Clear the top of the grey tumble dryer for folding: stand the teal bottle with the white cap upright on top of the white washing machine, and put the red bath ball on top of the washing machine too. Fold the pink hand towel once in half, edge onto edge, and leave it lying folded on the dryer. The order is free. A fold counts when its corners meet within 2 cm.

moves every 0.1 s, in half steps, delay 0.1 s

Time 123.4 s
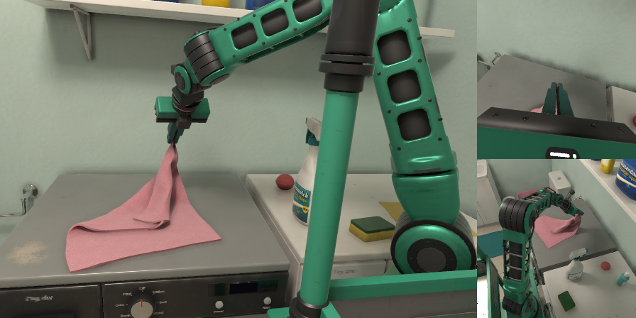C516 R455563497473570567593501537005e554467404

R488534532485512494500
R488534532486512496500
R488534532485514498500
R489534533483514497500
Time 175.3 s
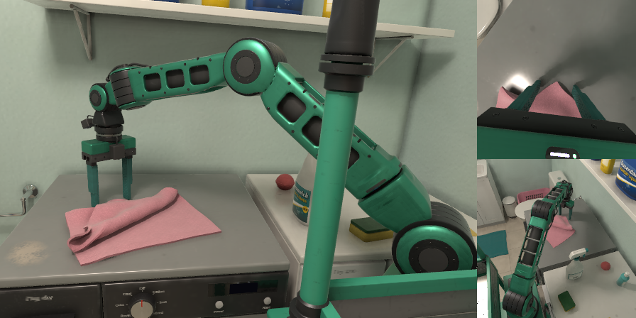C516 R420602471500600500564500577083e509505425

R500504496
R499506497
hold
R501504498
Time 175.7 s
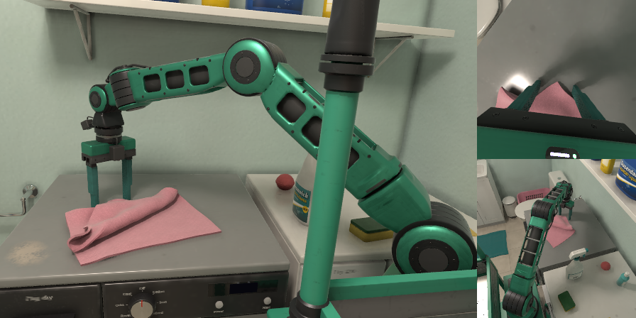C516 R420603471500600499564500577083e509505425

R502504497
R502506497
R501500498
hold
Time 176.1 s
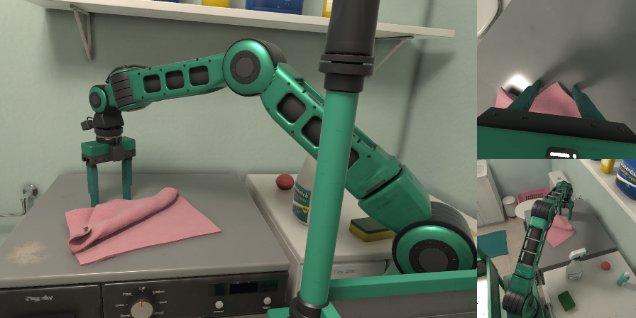C516 R420603471500600500563500577083e509505425

hold
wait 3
R500502496
hold
R500504496
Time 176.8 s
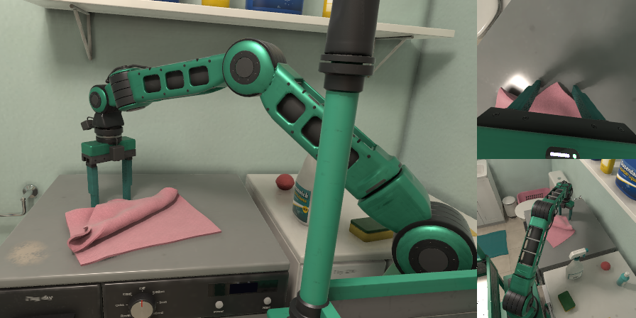C516 R420603471500600500564500577083e509505425

R502506497
R501506498500500500493
hold
hold
hold
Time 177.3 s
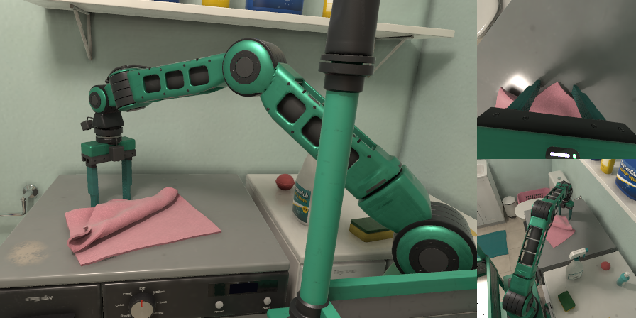C516 R420603471500600500563500577083e509505425

R501506498500500500492
hold
hold
hold
R502504497500500500490
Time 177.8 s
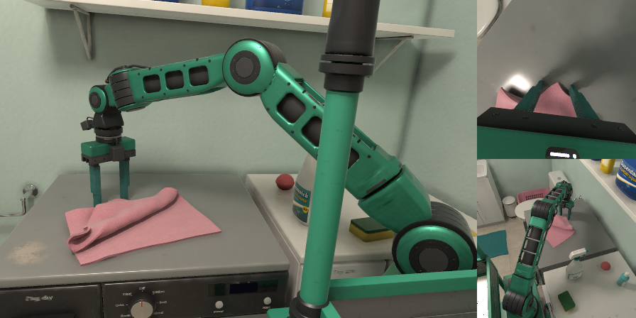C516 R420603471500600500563500577068e509505425

R502504497500500500490
R502506497
hold
R502506497500500500492
hold
R502504497
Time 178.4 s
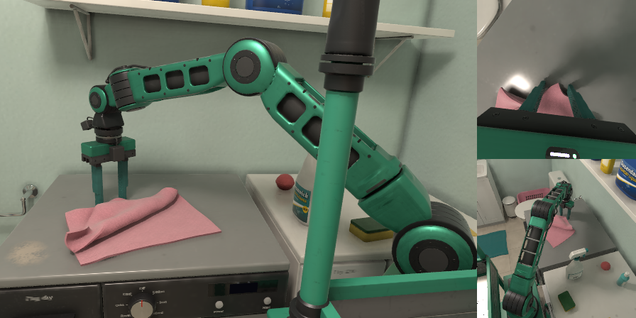C516 R420603471500600500563500577058e509505425

hold
R501506498500500500492
hold
R501506498500500500493
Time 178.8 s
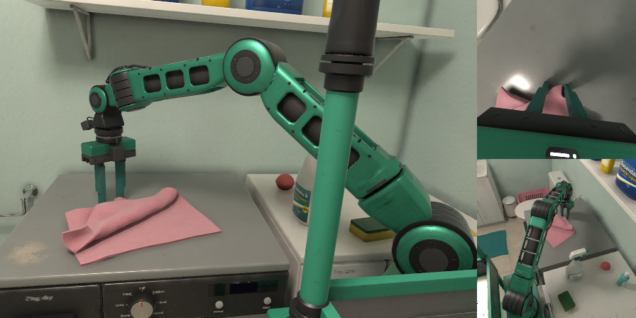C516 R420603471500600500563500577042e509505425

hold
R501504498500500500491
hold
R500506496500500500493
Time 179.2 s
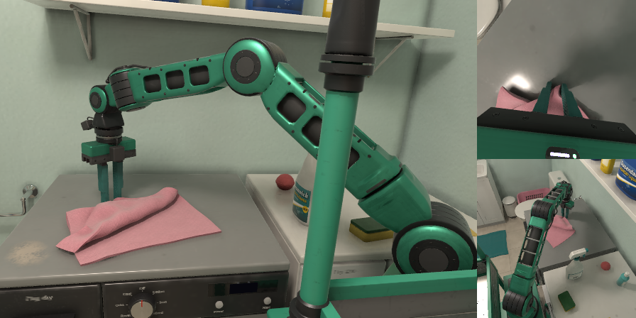C516 R420603471500600500563500577026e509505425

hold
R501504498500500500490
R501504498500500500490
R501502498500500500495
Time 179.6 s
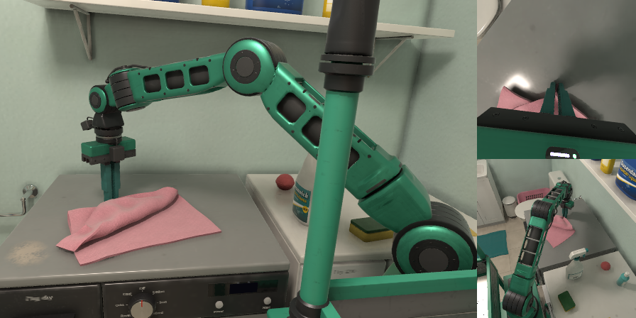C516 R420603471500600500563500577008e509505425

hold
R501504498
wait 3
R502498497
R500494496502500501500
R500484496502502504500
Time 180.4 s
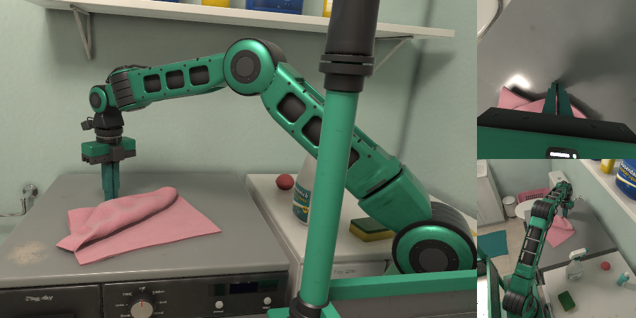C516 R420603471500600500563500577004e509504425

R501476494504502505500
R505466491508502507500
R508464486509500508500
R514458480510502511500
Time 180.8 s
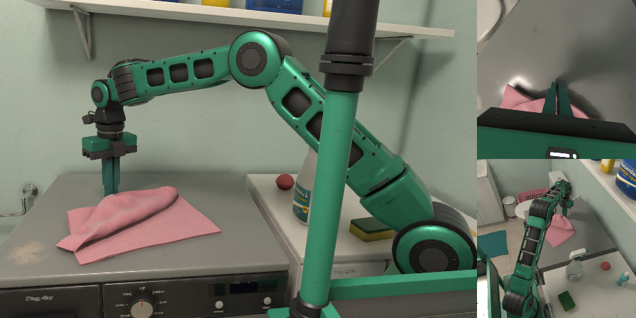C516 R420599470497600503564500577004e512500423

R517454475511502513500
R519452472514502515500
R522456471515504514500
R524456468515506514500
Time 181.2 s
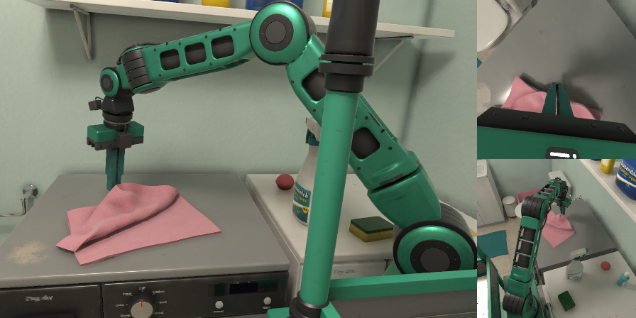C516 R423590466487599511565500576004e522488415

R522458467515506514500
R523458465514506515500
R523462462514504515500
R524466463515504514500
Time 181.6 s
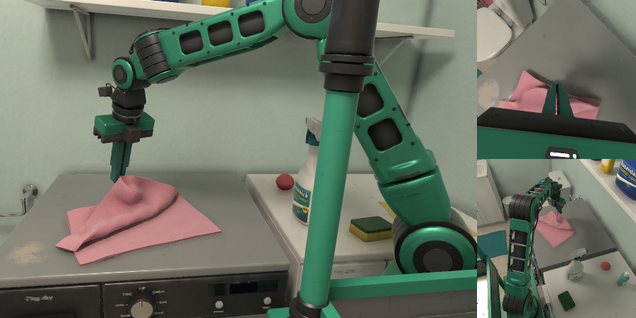C516 R428580459477595522568500573004e534477406

R528468461517506515500
R534478462517508515500
R538488464519508516500
R542496465519510516500
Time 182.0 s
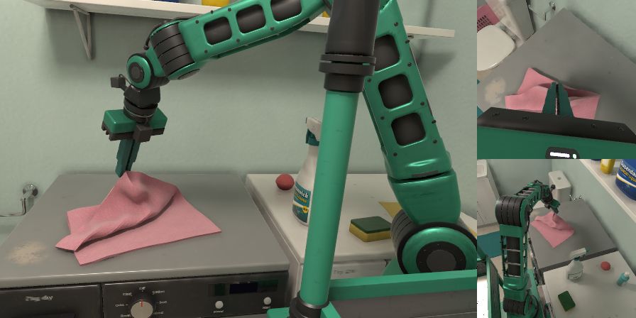C516 R434574452468589533571500571004e546469398

R544502470519512516500
R546510474518512513500
R545516476516510512500
R540520480514510511500
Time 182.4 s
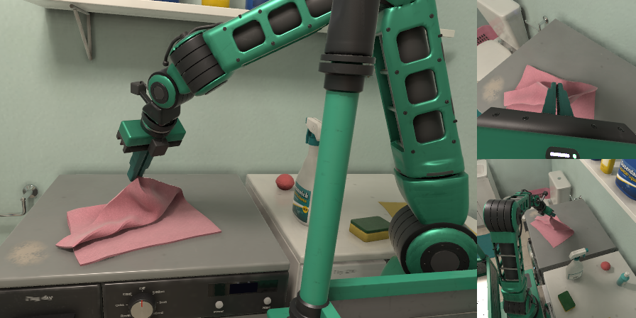C516 R443574446461579546576500565004e555465391

R536518482513508510500
R530518485510506506500
R526516488507506504500
R518514490505506503500
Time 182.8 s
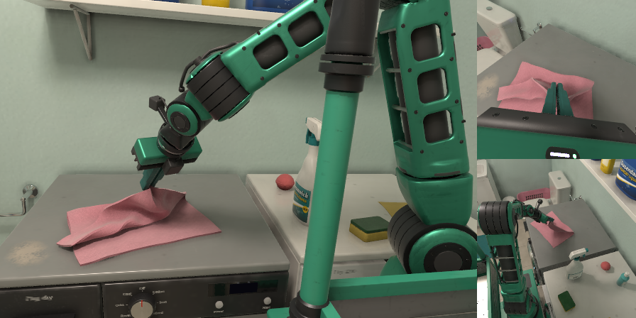C516 R451578443458572555579500561004e558464388

R511508493
R507506497502502501500
R502502497
hold
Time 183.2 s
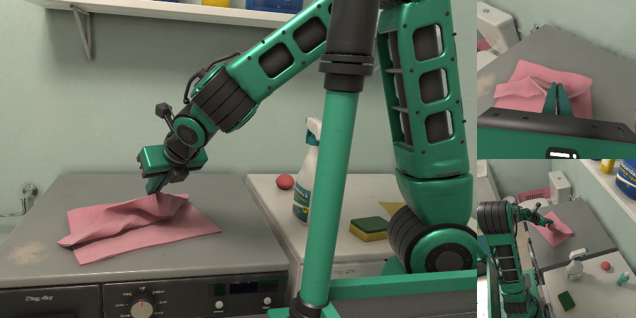C516 R454579442458570558581500559004e557465387

hold
hold
R499498502
R498494503
R497488510
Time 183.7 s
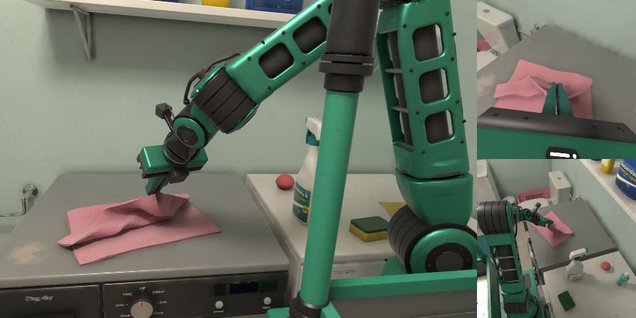C516 R454579442458570558581500559004e557465387

R495484513
R493480519498502499500
R493476524
R491472527498502499500
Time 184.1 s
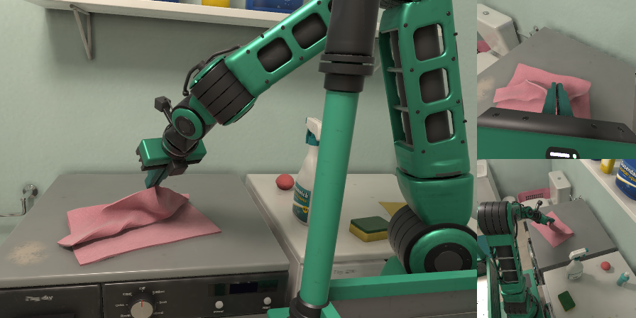C516 R452576445458570558581500559004e559464388

R489470533
R487470537498502499500
R486472538
R487476541500504500500
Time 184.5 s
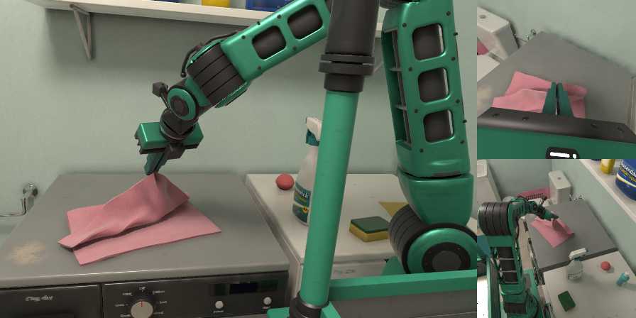C516 R450570453460571557582500558004e560464390

R487478541500504500500
R487478541498504499500
R488478544497504498500
R489482545497502498500
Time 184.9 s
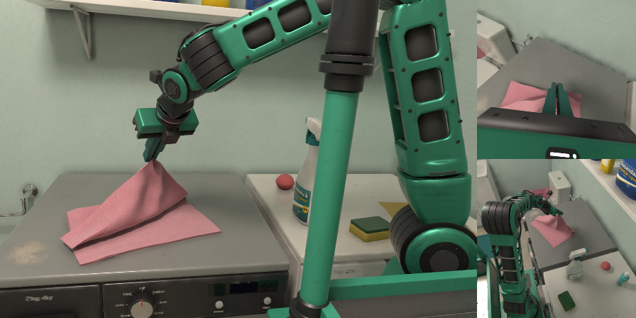C516 R447565462461572558583500556004e558464392

R489484545497504498500
R489484542497504498500
R487486541497504498500
R489490542
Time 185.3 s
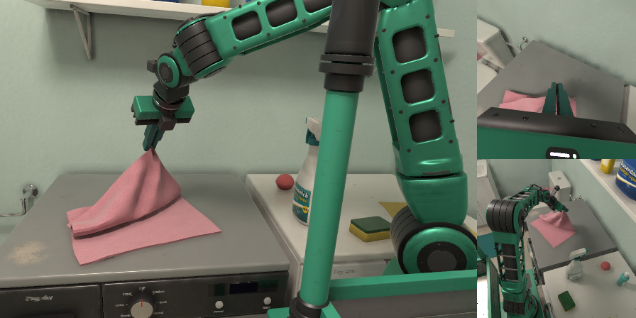C516 R445561471464575556584500554004e555466395

R490492536498502499500
R491494530498502499500
R491496523498502499500
R494498515
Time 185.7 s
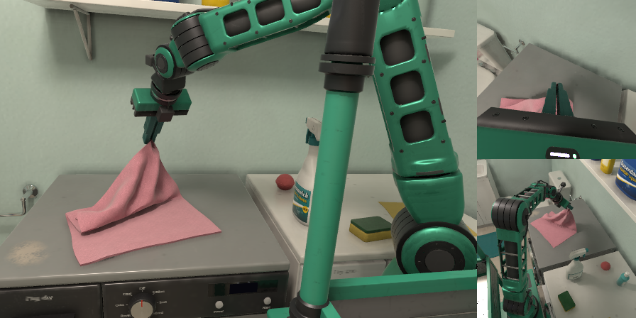C516 R442559480466576555585500553004e552467398

R497498510500502500500
hold
hold
hold
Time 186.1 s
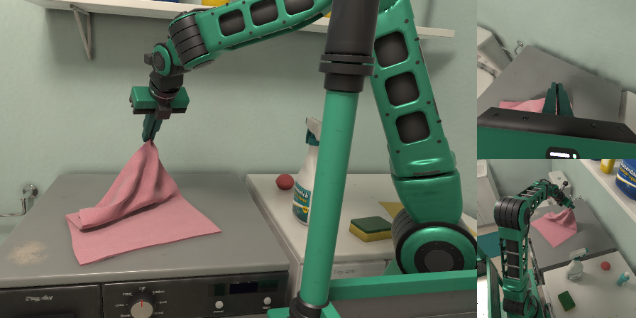C516 R441559482467576555586500552004e550468399

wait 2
R504502493
R504504489
R508504484502500501500
R510508480
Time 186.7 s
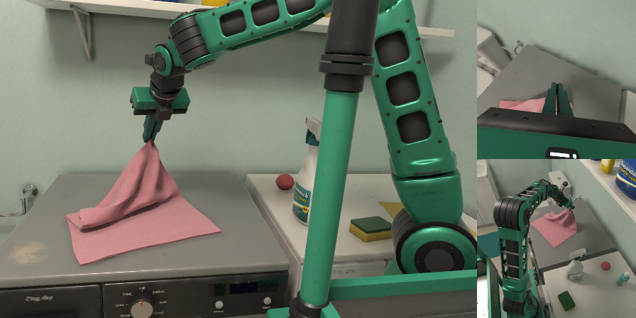C516 R442559482467576555586500552004e551468399

R514510473503500502500
R515512472505500503500
R519514467505500503500
R522518467505502503500
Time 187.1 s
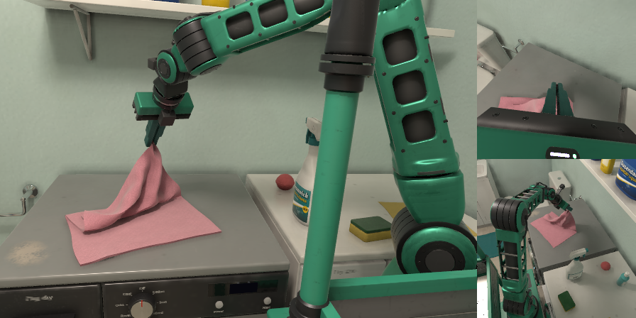C516 R445561477465574557585500552004e554466397

R523518465505502503500
R523520465505502503500
R525520466506502501500
R524522468506502501500
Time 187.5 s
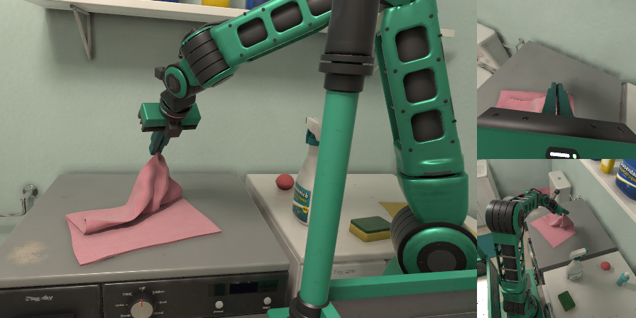C516 R449565471464571560586500552004e557465394

R527526470505502503500
R528530468505502503500
R527530470507504504500
R525530473506504501500
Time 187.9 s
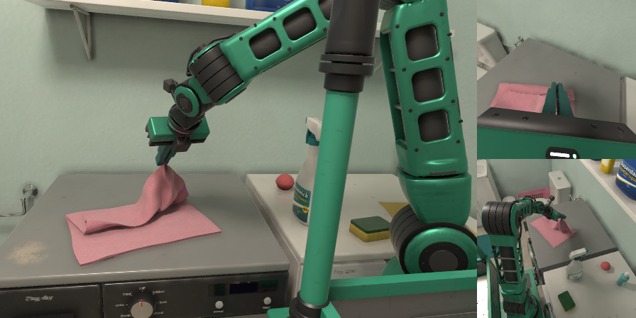C516 R455570464463568563586500551004e559464392

R528530473506504501500
R530528474505504503500
R528528473507504504500
R527528474508504502500
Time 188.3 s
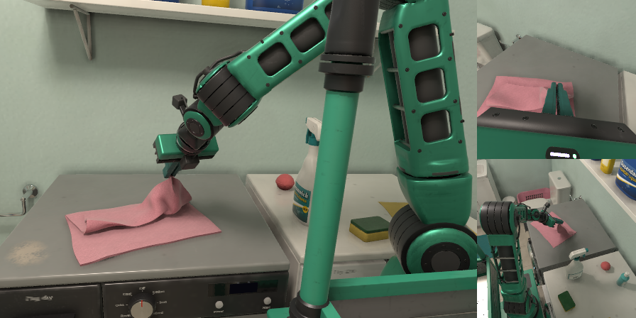C516 R461576459463564567587500549004e558464390

R529530475508502502500e474508494
R529528478507502504500
R528524480505502503500
R527522481506504501500
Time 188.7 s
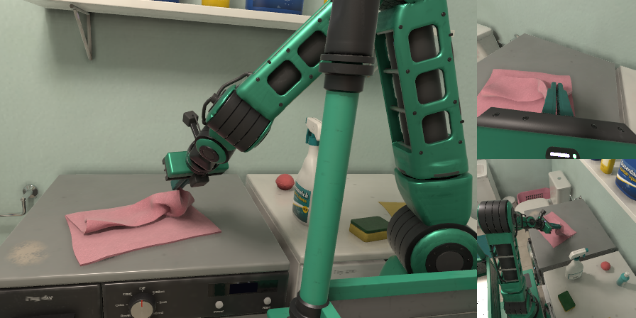C516 R467581455462560571588500548004e556465387

R524520484
R516518484503502502500
R513514489503502502500
R510510492
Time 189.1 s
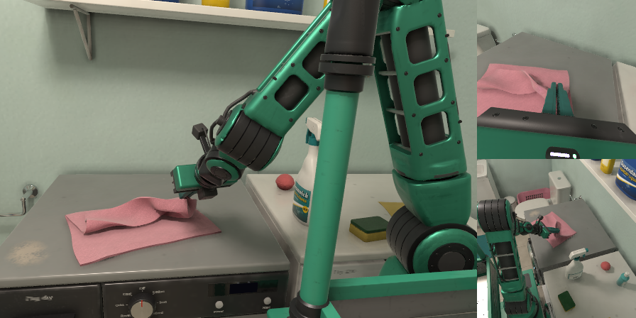C516 R471585452462557573589500546004e553466386

R505506496
hold
hold
hold
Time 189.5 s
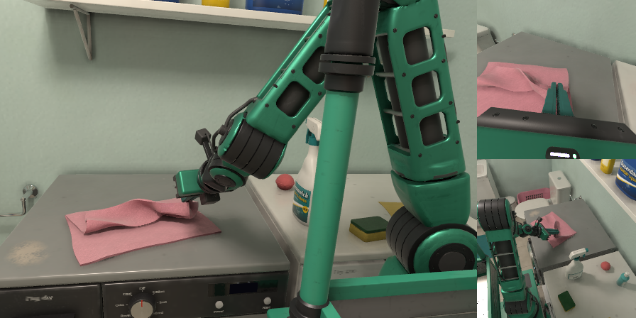C516 R473586451462556574589500546004e551467385

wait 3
R504504498502502501500
R507506497503502502500
R510510494505502503500
R515510495507504504500
